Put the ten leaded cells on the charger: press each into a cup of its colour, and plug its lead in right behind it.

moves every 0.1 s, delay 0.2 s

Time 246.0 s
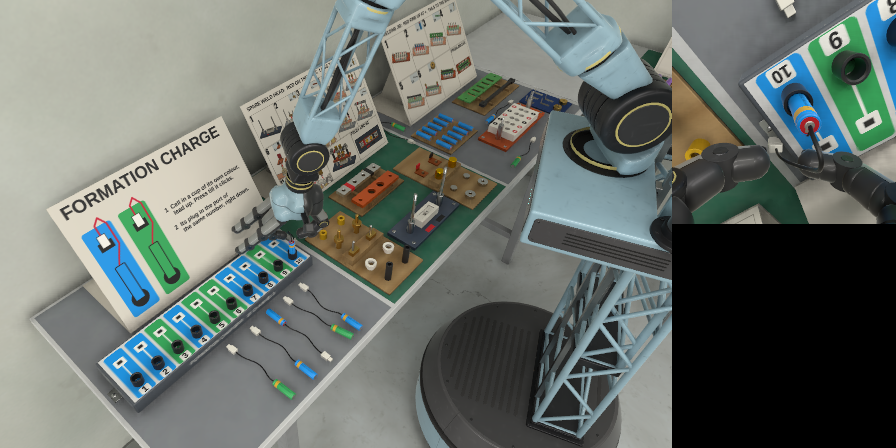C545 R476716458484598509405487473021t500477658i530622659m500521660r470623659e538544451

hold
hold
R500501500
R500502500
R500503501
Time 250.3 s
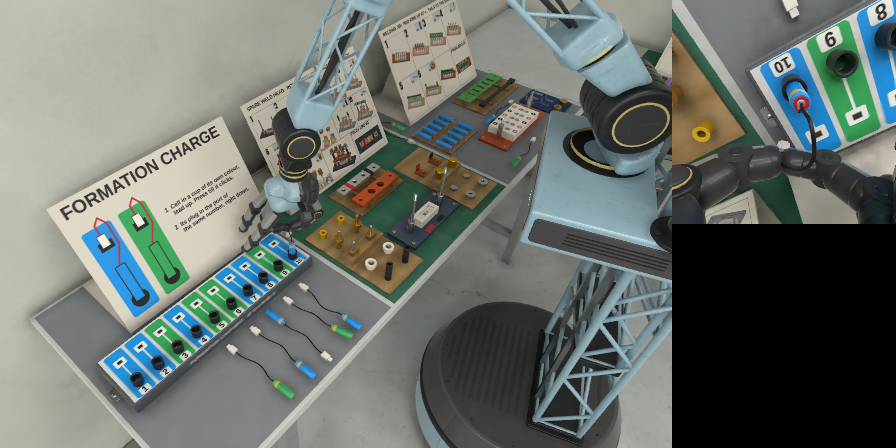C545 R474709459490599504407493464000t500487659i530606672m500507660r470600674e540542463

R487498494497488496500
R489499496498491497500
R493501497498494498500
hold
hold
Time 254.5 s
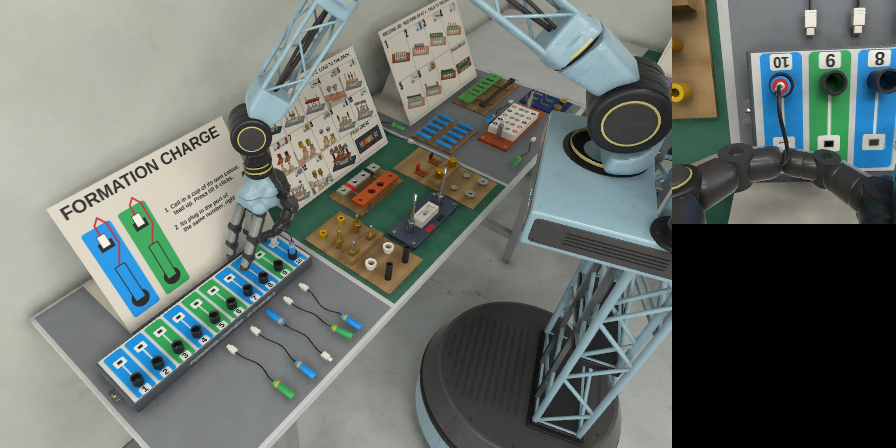C545 R465712456510599492429502430000t500487659i530606672m500506660r470600674e532557483

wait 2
R501499500
hold
R500498500
R500498500
hold
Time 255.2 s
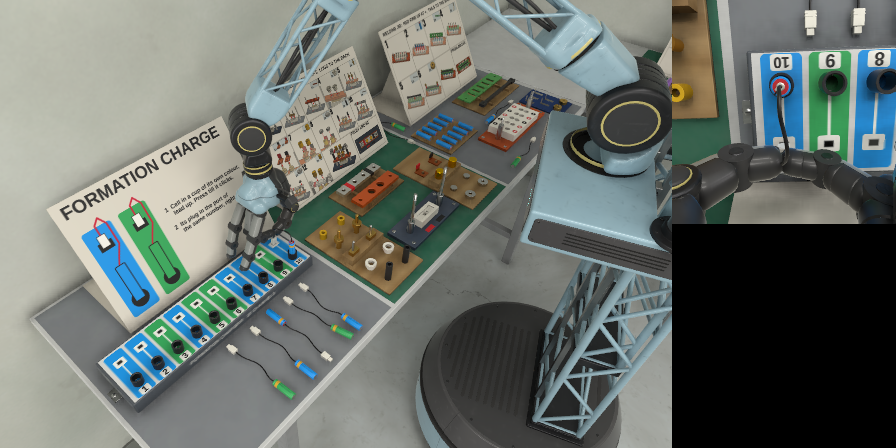C545 R466712456510599492429502430000t500487659i530606672m500506660r470600674e533557483

hold
hold
hold
R500499500
R500498500
hold
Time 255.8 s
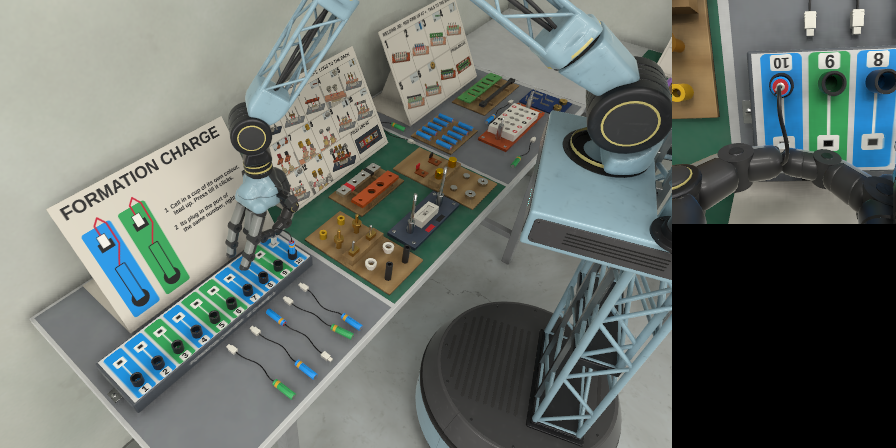C545 R466711456510599492429502430000t500487659i530606672m500507660r470600674e533556483

R500499501
hold
hold
hold
hold
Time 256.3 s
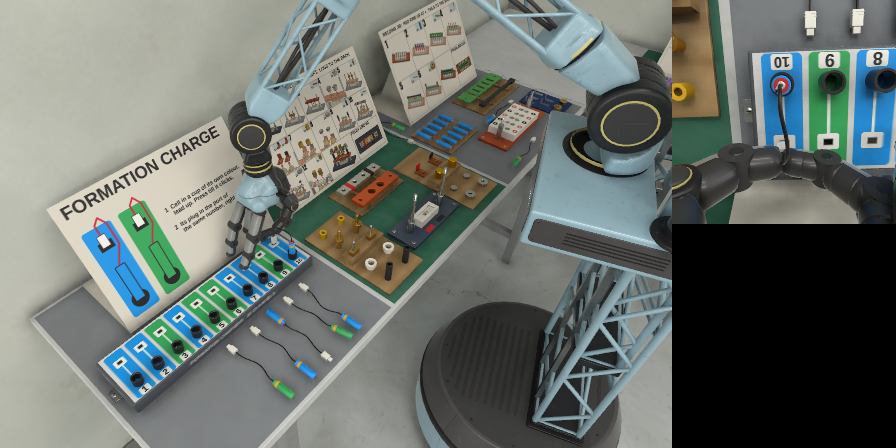C545 R466711456510599492429502430000t500487659i530606672m500507660r470600674e533556483

hold
R500501500
hold
R501502500
R501502500
R500502500
R500502500
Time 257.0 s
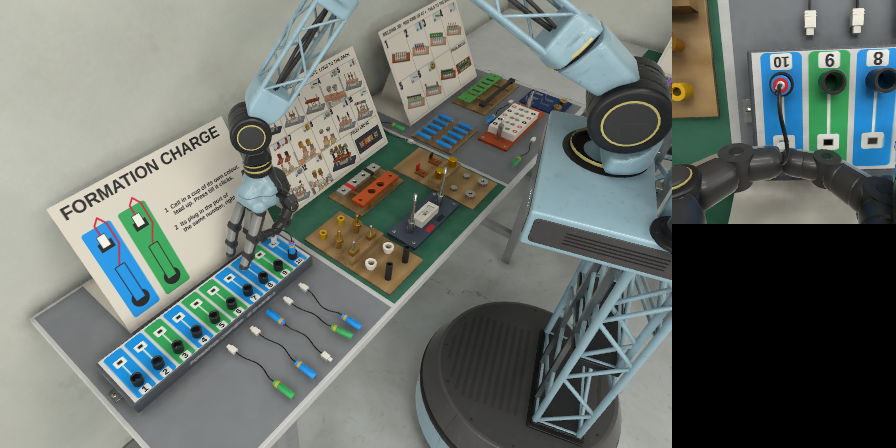C545 R466712456510599492429502430000t500487659i530606672m500507660r470600674e533556483

R501503500
hold
R500502501
R499503501
hold
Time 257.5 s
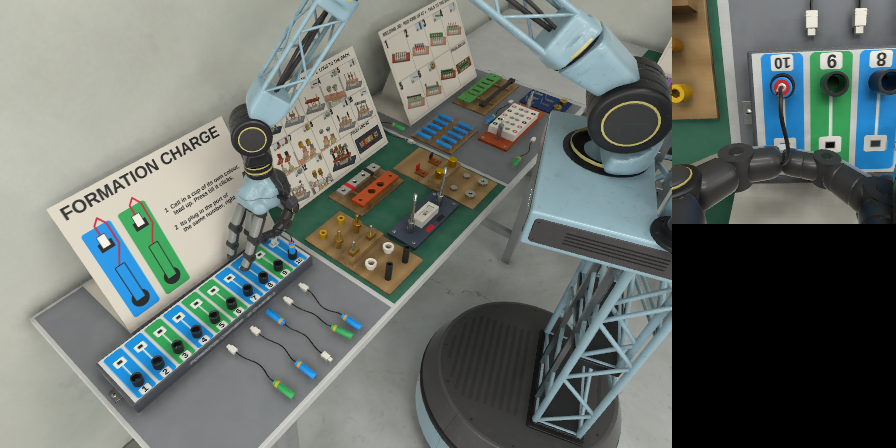C545 R466712456510599492429502430000t500488659i530606672m500506660r470600674e532557483

R500503500
hold
hold
hold
hold
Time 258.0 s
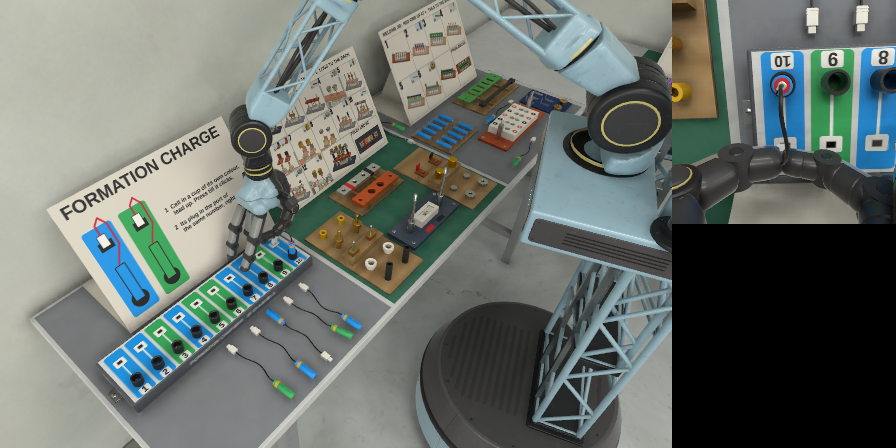C545 R466713456510599492429502430000t500488658i530606672m500506660r470600674e532557483

R500502499
hold
R500503499
hold
R500503499
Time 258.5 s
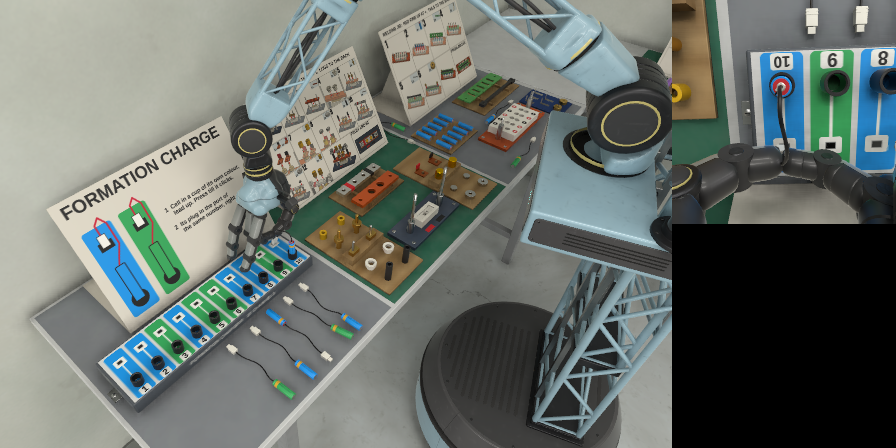C545 R466713456510599492429502430000t500488658i530606672m500507660r470600674e532557483

R500503499
R500504500
hold
R500503500
R500503500
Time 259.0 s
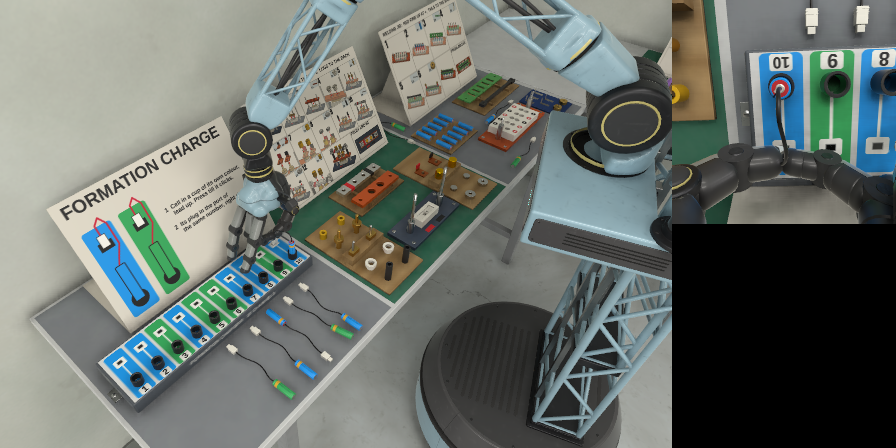C545 R466714456510599492429502430000t500488658i530606672m500507660r470600674e532558483

R500504500
hold
hold
hold
hold
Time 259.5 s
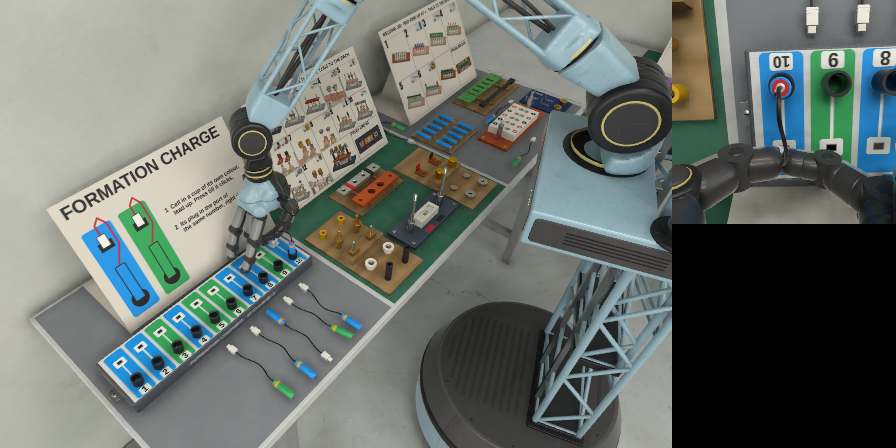C545 R466714456510599492429502430000t500488658i530606672m500507660r470600674e532558483

hold
hold
hold
R500502500
hold
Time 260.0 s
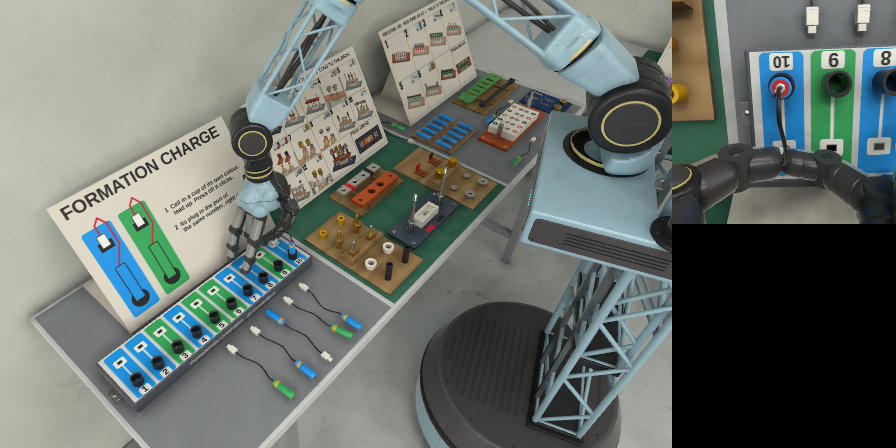C545 R466714456510599492429502430000t500488658i530606672m500507660r470600674e532558483

R500500500
R500499500
R500499500
R500498500
R500498500
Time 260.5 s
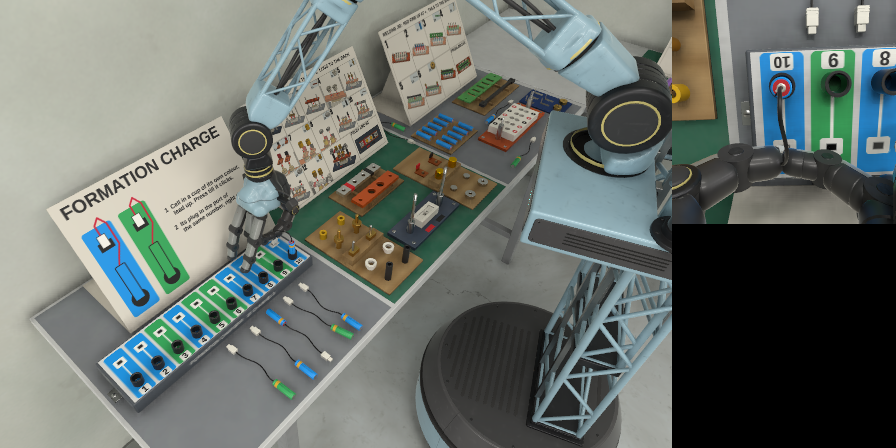C545 R466714456510599492429502430000t500488658i530606672m500507660r470600674e532558483

R500498500
R500498500
R500498500
hold
hold
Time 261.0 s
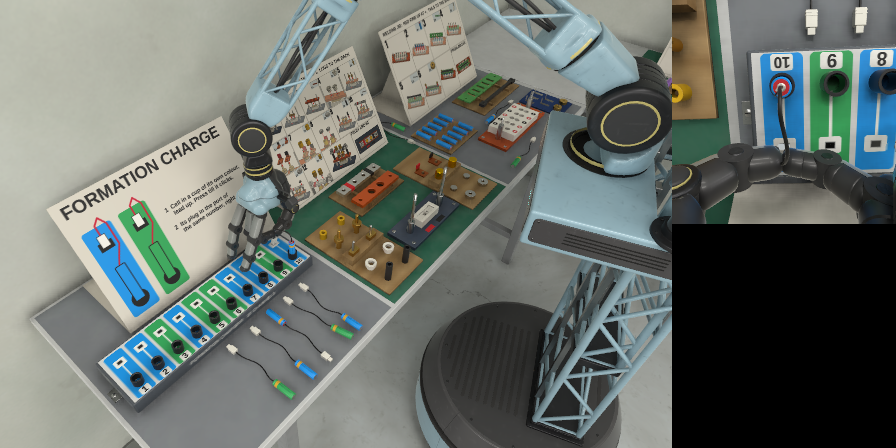C545 R466712456510599492429502430000t500487659i530606672m500507660r470600674e532557483

hold
Rt500503498i500504497m500496498r500502499
Rt500498499i500509494m500503499r500512493
Rt500492499i500517487m500511500r500516490
Rt500490500i500515489m500514500r500516489
Rt500490499i500509493m500512500r500515489
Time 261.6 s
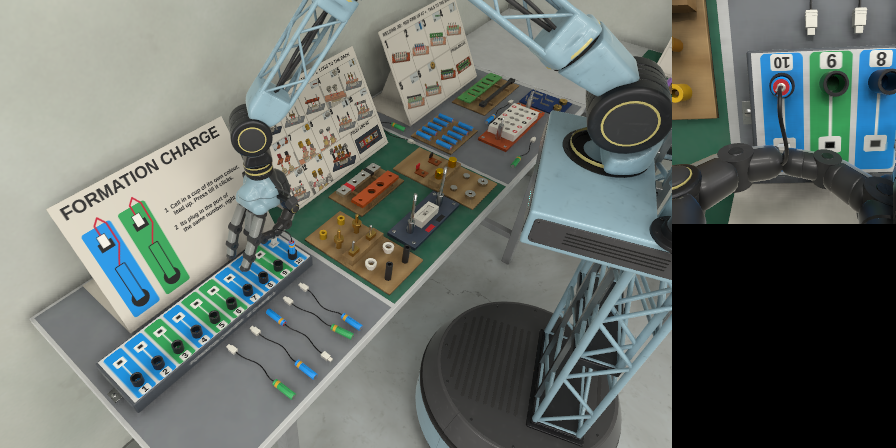C545 R466712456510599492429502430000t500486659i530609670m500509660r470606670e532557483

Rt500495500i500505496m500506500
Ri500505495r500506495
Ri500504496
Ri500504496
Rr500502498
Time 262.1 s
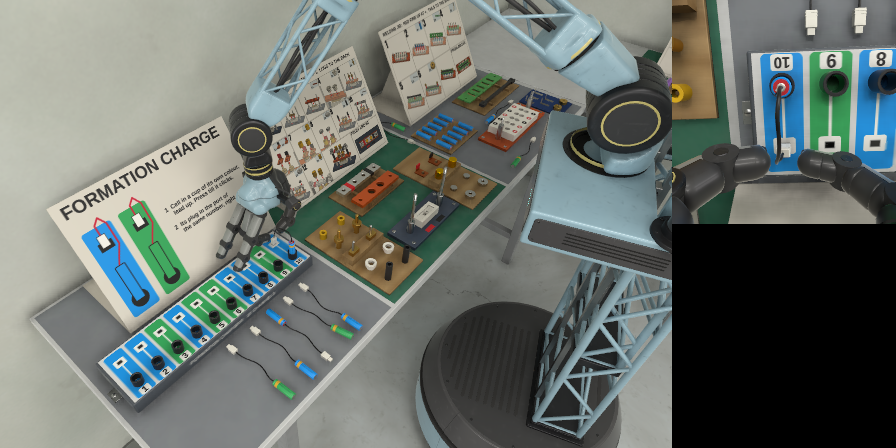C545 R466712456510599492429502430021t500477658i530621660m500521660r470623658e532557483

Rr500503497
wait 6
R499500500501499501500
R499500500501498502500
R500500500501497504500
R500500501501497505500
R500500500502497505500
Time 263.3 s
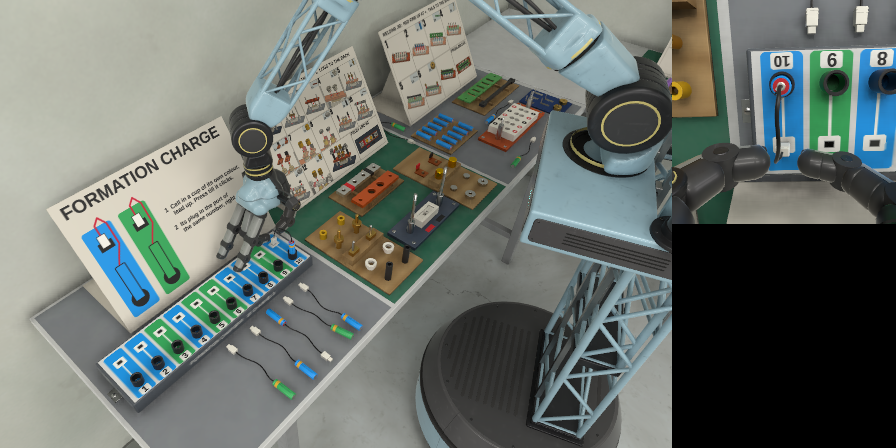C545 R466713456508599493430501428021t500477658i530621660m500521660r470622659e533556482

R500501500502497504500
R500501499502497504500
R500501500501498504500
R500500501501499503500
R500500501501499502500
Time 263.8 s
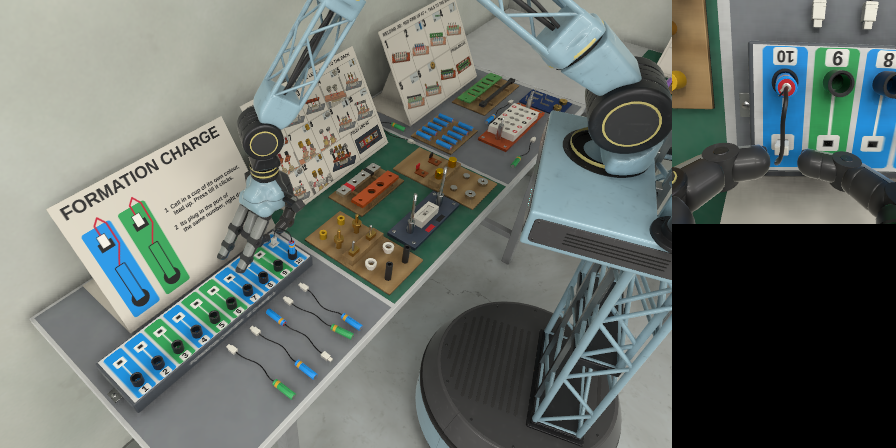C545 R465713456500600497434497425021t500477658i530621660m500521660r470622659e534553479

hold
hold
hold
R500501500
hold
R500502499
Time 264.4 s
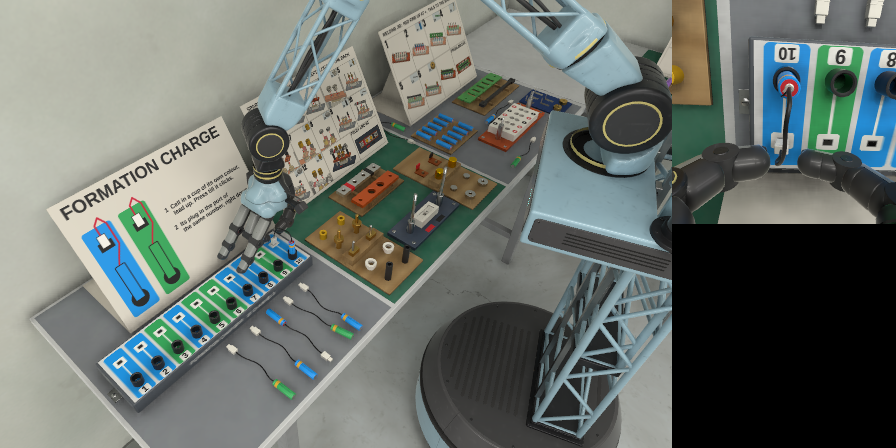C545 R465713456498600497435497424021t500477658i530621660m500521660r470622659e534552478

R501503499
R501504500
R500503500
R500502500
hold
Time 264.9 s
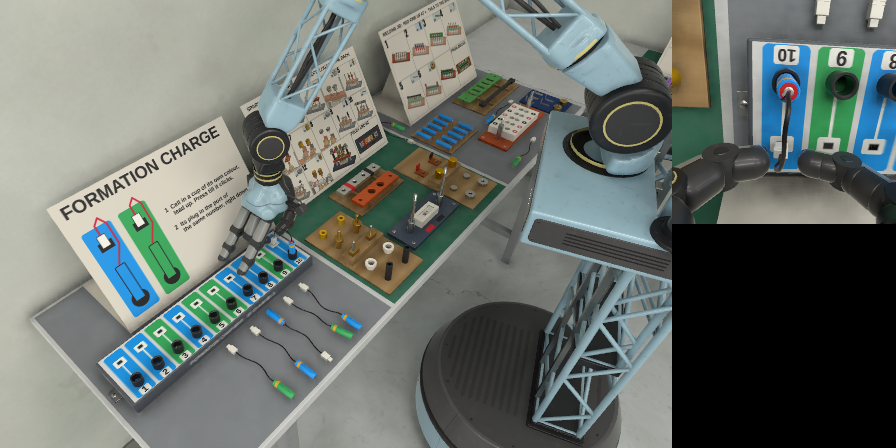C545 R465715456498600498435497424021t500477658i530621660m500521660r470622659e534553478

hold
hold
Rt500504500i500504497m500497500r500502498
Rt500505500m500495500
Rt500505500m500495500
Rt500504500m500495500r500503497
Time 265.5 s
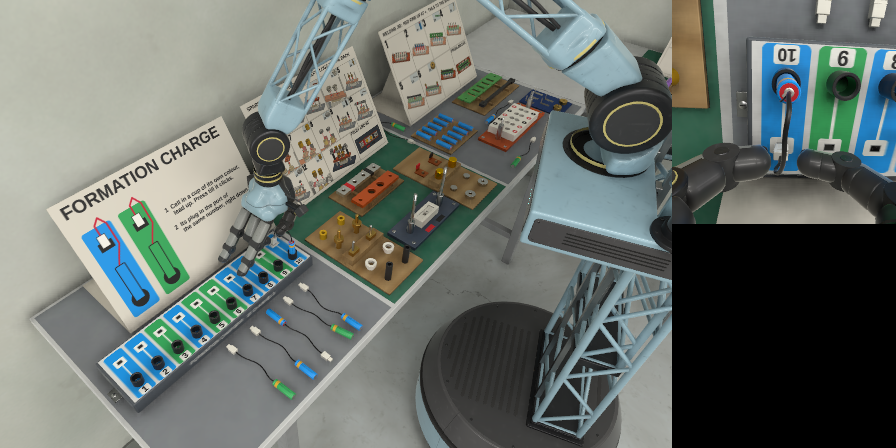C545 R465715456498600497435497424016t500479658i530623658m500519660r470622660e533553478

Rt500503500m500495500
Rt500503500m500495500
Rt500504500m500495500
Rt500504500m500495500
Rt500500499m500499500
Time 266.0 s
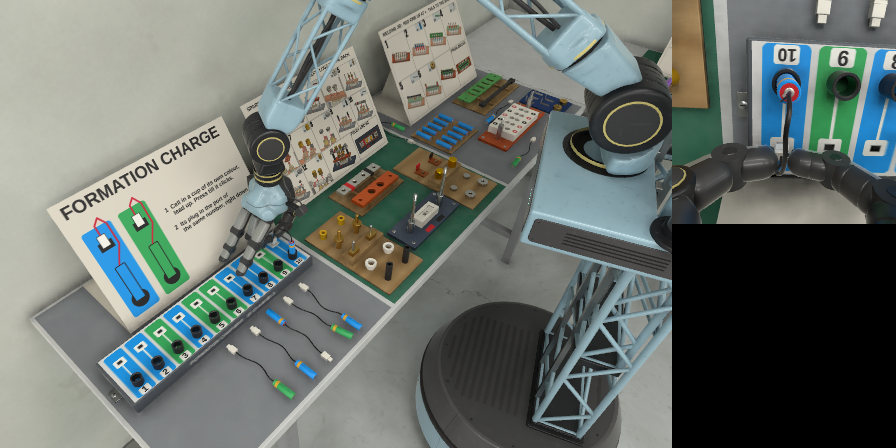C545 R465715456498600497435497424005t500484658i530625657m500512660r470621660e534553478

Rt500501498i500498501m500496497r500503497
R500501500t500503497i500494505m500494496r500499500
Rt500504497i500493506m500493496r500495504
Rt500505497i500492506r500493505
Ri500492506r500494504
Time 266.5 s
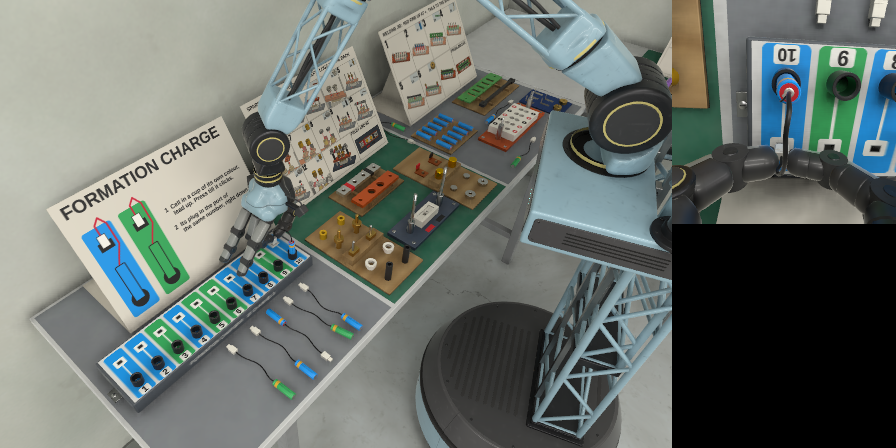C545 R465715456498600498435497424004t500483658i530620661m500511660r470616664e533553478

Ri500492506r500497502
Ri500492505r500500499
Ri500492505r500502498
Rt500507496i500492505m500489494r500504497
Rt500509495i500492505m500486492r500505497
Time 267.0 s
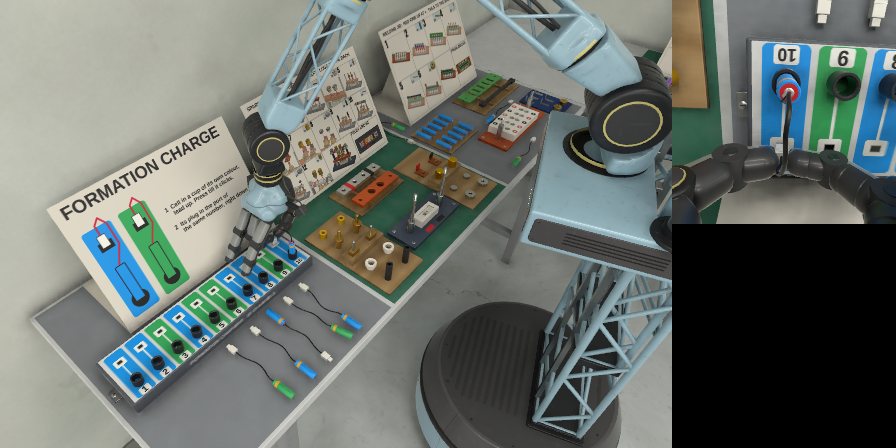C545 R465715456498600498435497424004t500484658i530608670m500511660r470604673e533553478

Ri500492504
Rm500485491r500504497
Ri500496502
R500501500i500496502
R500502500t500510494r500497502
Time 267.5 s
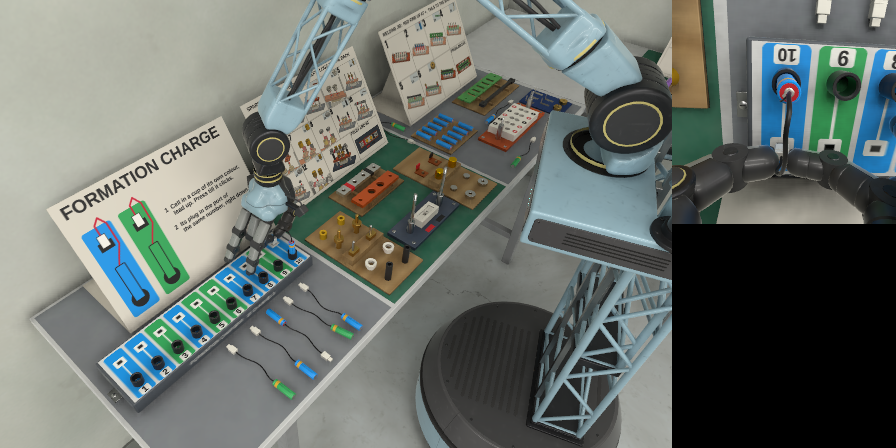C545 R465715456498600498435497424004t500483658i530598675m500511660r470607671e533553478

R500503500r500494503
hold
R500504500
Rr500496502
R500505500r500495502
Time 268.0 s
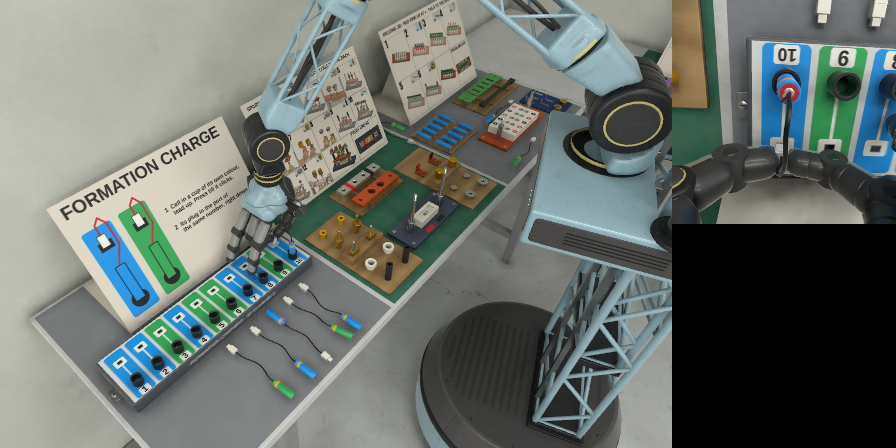C545 R465715456498600498435497424004t500484658i530595676m500511660r470601673e533554478

hold
R500504500
Rr500498501
hold
hold
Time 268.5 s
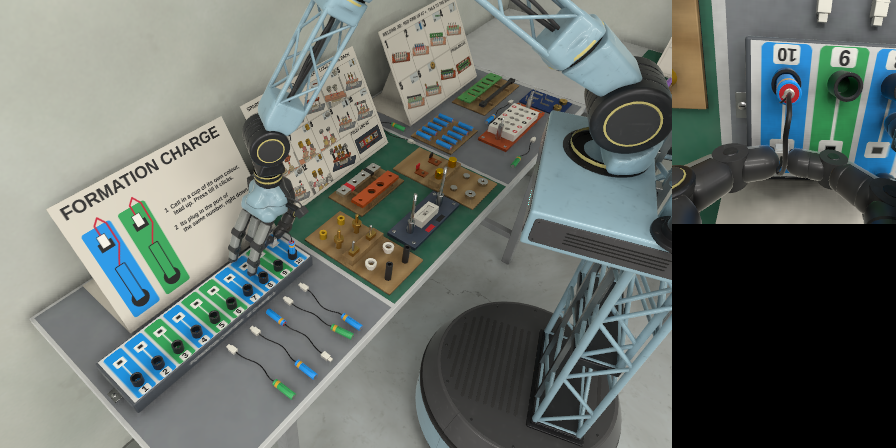C545 R465716456498600498435497424004t500484658i530595676m500511660r470596676e533554478

R500504500
R500505500
hold
hold
hold
hold
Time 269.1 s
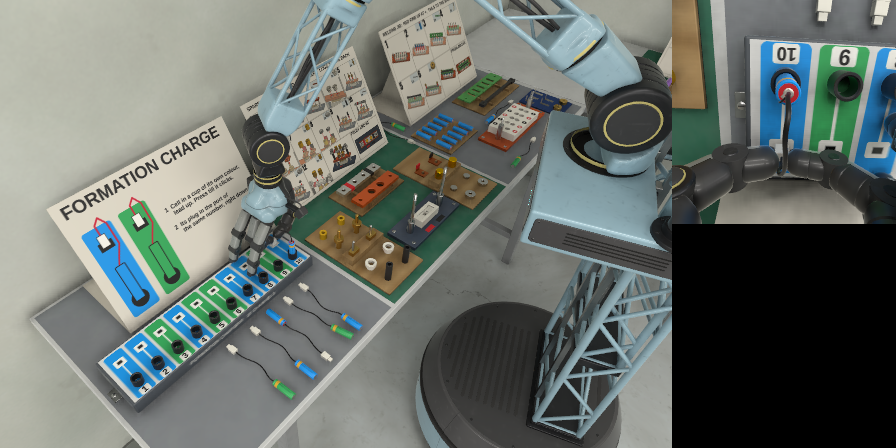C545 R465716456497600498435497424004t500484658i530595676m500511660r470595676e533554478

hold
hold
R501502500
R501500500
R500498500
R500496500
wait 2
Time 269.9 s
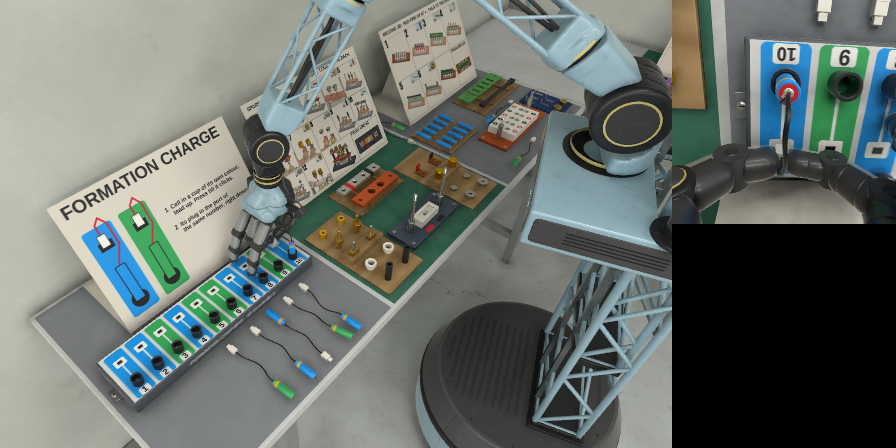C545 R465716456498600497435497424003t500484658i530595676m500511660r470595676e533554478

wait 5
R500498500
hold
hold
Rt500508495i500503498m500487492r500502499
Rt500502498i500514492m500497496r500514492
Rt500494501i500524485m500507499r500517491
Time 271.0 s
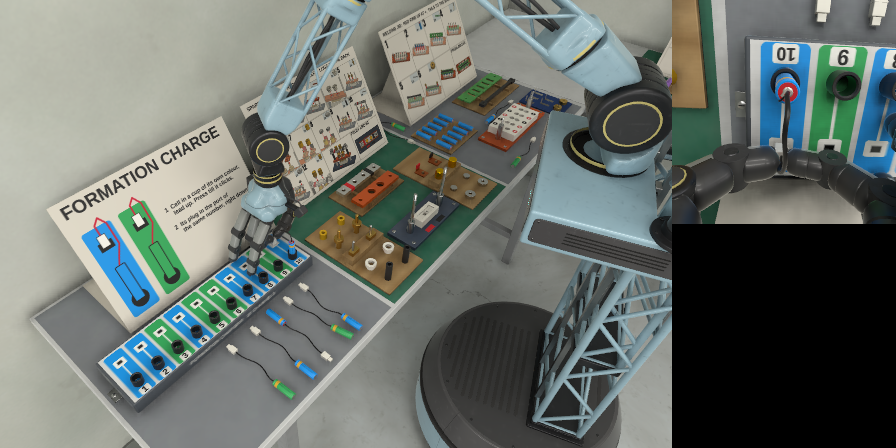C545 R465716456498600497435497424003t500484658i530595676m500510660r470595676e533554478

Rt500491502i500521487m500511500r500522487
Rt500491500i500514490m500513501r500518487
Rt500495499i500509493m500507501r500513490
Ri500507495
hold
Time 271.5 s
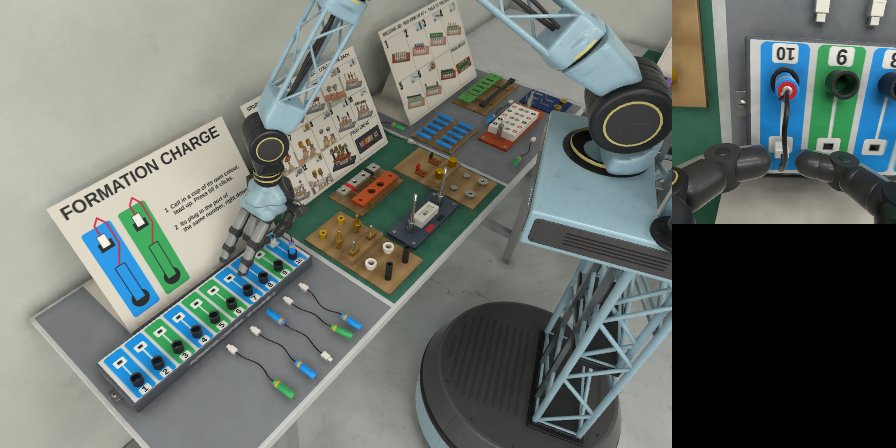C545 R465715456498600497435496424022t500476658i530620660m500522660r470622660e533554478

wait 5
R501501500
hold
R500500500
hold
hold
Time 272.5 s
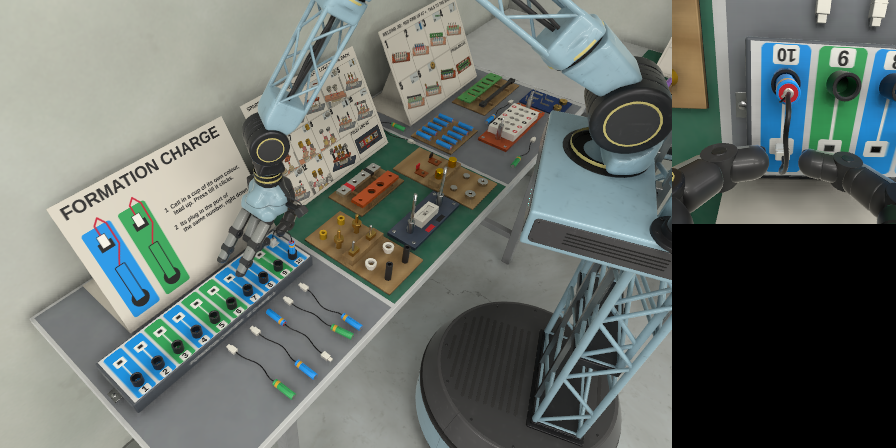C545 R465715456498600497435497424023t500476657i530625657m500522660r470625657e533554478

R501494500
R501487500
R502476500
R503469501
R507465503
R512463506500500499500e523475507
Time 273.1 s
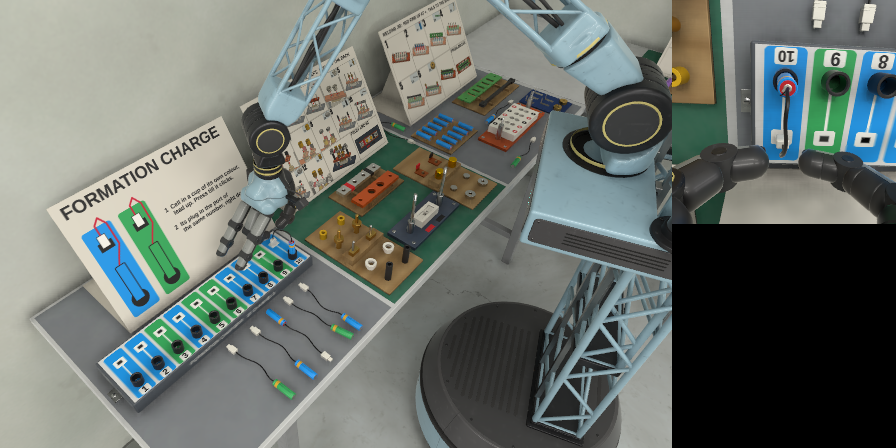C545 R466705456497600498435496424023t500476657i530625657m500522660r470625657e538547478

R517462508501500499500e526473507
R522463511501500498500
R527468516501500498500
R532473521501500498500
R536479525
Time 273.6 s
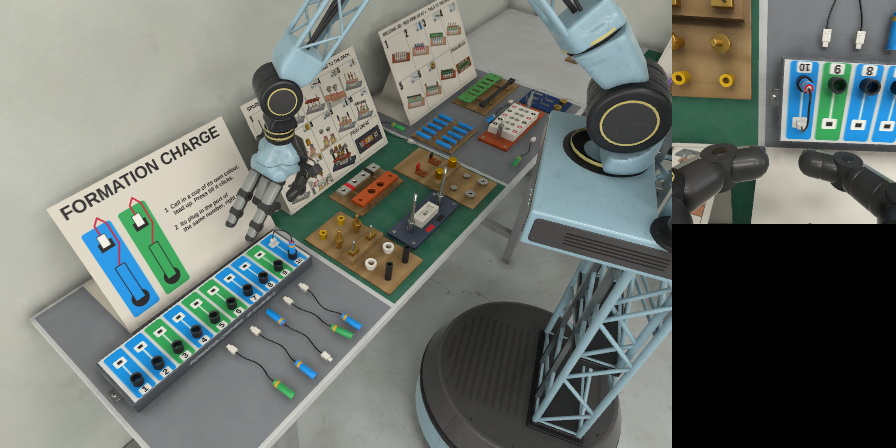C545 R476687461498600499435498424023t500476657i530625657m500522660r470625657e553533481

R538484527
R539490530500500499500
R540493533
R541495534501499499500
R542495534
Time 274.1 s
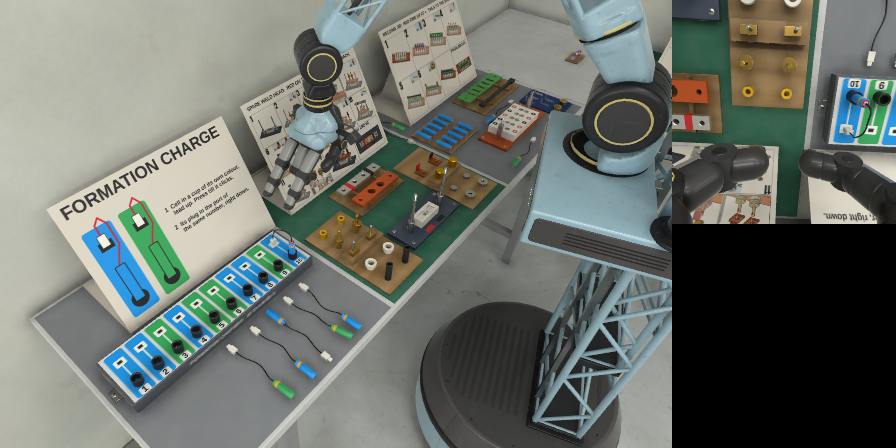C545 R496680476499600500436499423023t500476657i530625657m500522660r470625657e570521486

R542496533
R542497534
R541498534
R540498533500499499500
R540497533
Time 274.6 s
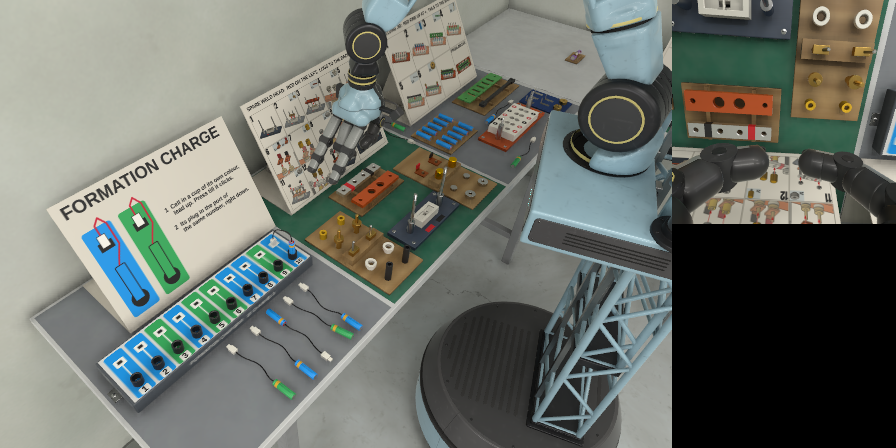C545 R519678494499600500436500423023t500476657i530625657m500522660r470625657e586514491

R541496534
R542497533
R541497533
R541498533
R542497533500499499500
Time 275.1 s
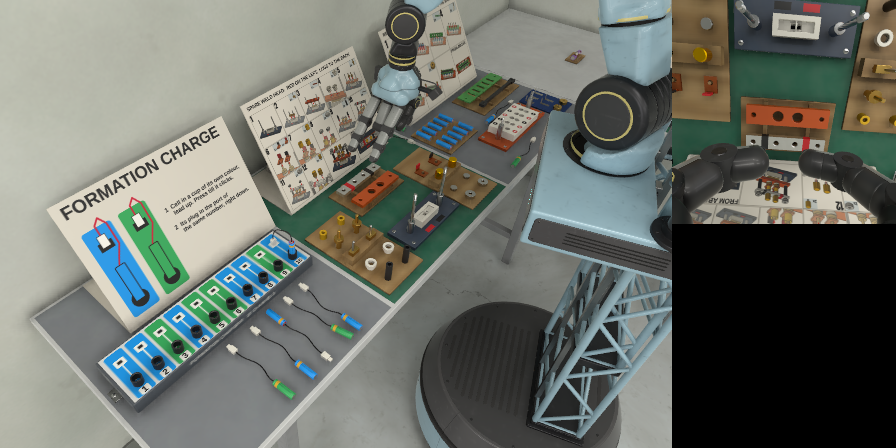C545 R541676511499600500437500422023t500476657i530625657m500522660r470625657e601510494

R543498532
R543499530
R544500528501499500500
R546500525
R547500524500498499500
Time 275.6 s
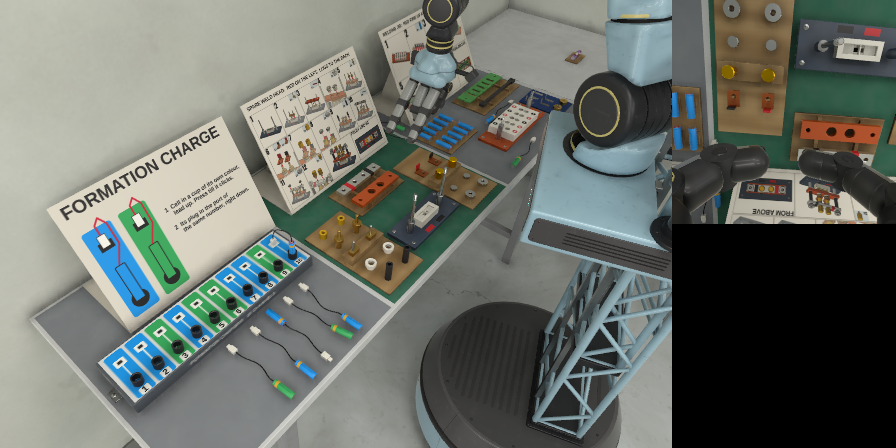C545 R564675528499600500439499421023t500476657i530625657m500522660r470625657e615507496

R547500523500498499500
R548500523
R549500522501499499500
R548500522501498499500
R546499523500498499500
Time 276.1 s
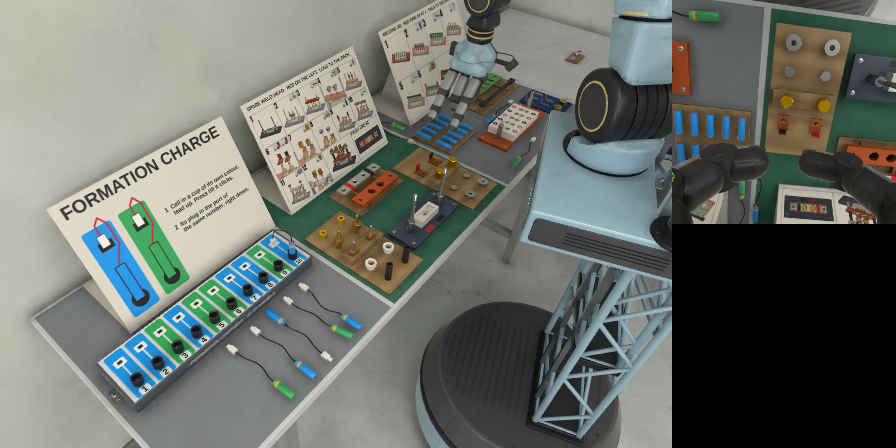C545 R590675540499600500441499419023t500476657i530625657m500522660r470625657e627506496

R546500523500498499500
R546501521
R547501522501499499500
R549500523501498499500
R549501523
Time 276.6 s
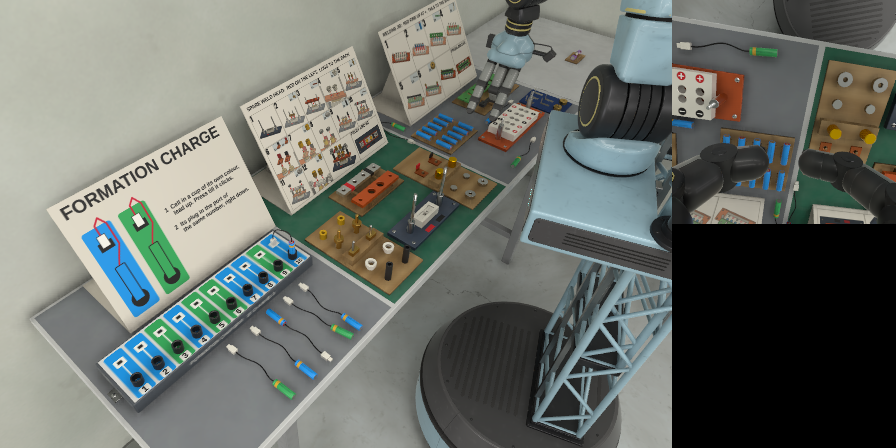C545 R615676552499600500444500417023t500476657i530625657m500522660r470625657e639507499

R547501522500499499500
R536501517500499499500
R524500511
R511500505
hold
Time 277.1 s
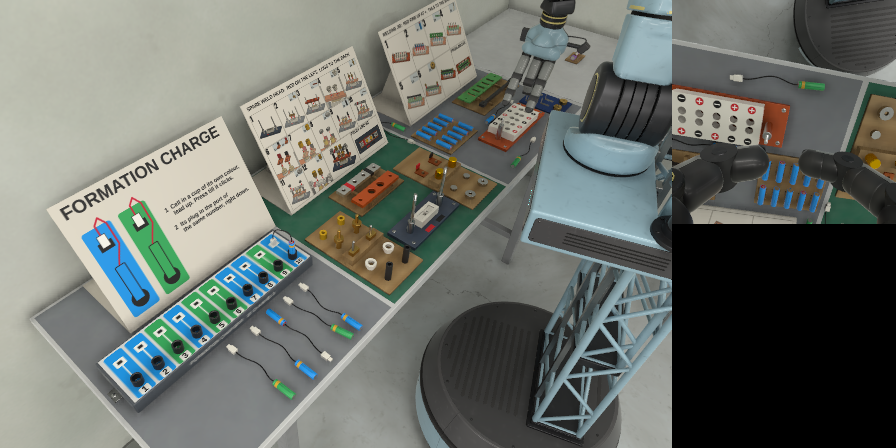C545 R636676562500600499446499416023t500476657i530625657m500522660r470625657e649509502

R500500500
hold
R500500500500499500500
R500502499500497500500
R500504499500494500500
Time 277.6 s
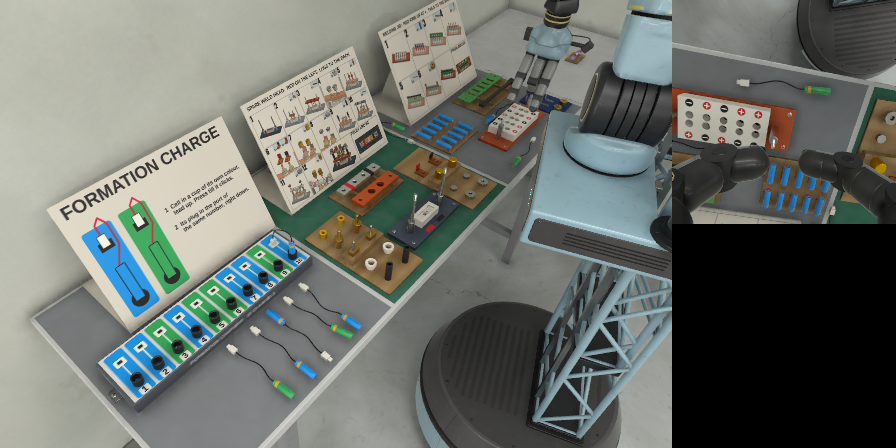C545 R637676562500600500447500415023t500476657i530625657m500522660r470625657e649509502

R499508497500489500500
R499512496500485500500
R500514495500483500500
R500514495500483500500
R499514495501483500500
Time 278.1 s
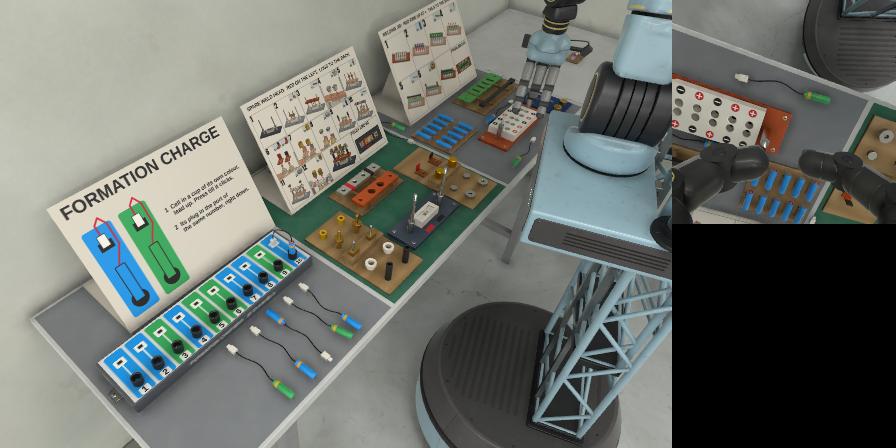C545 R637681560500600500466500406023t500476657i530625657m500522660r470625657e651511506

R499514495501483500500
R499514495500483500500
R500514495500483500500
R499514495500483500500
R499514495500483500500
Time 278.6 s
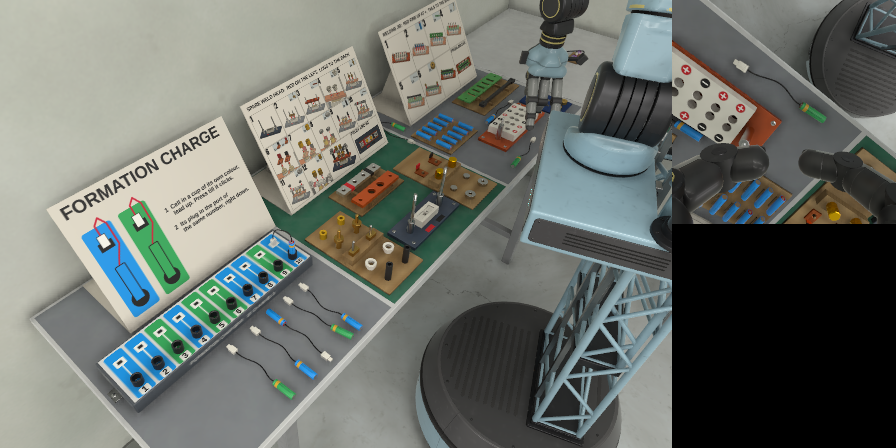C545 R637689558500600500497500400023t500476657i530625657m500522660r470625657e654515513

R499513495500483500500
R499513495500483500500
R500514495500483500500e504509512
R500515495500484500500e507510513
R501515494500484500500e508510513
